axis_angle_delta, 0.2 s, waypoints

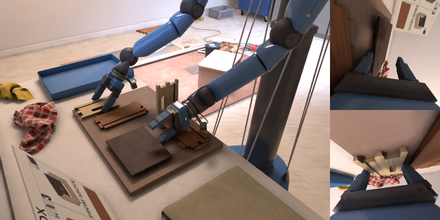R 640 -303 36, 67 0 -75, 0 100 0, 89. L 574 18 64, 96 0 -30, 30 0 96, 66. Base. Camera 932 595 617, -47 -68 -56, -82 57 -1

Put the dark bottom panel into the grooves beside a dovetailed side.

right position: 0.0 0.0 0.0; gripper: 7.9
left position: 0.3 0.0 0.0
base: 0.0 0.0 0.0
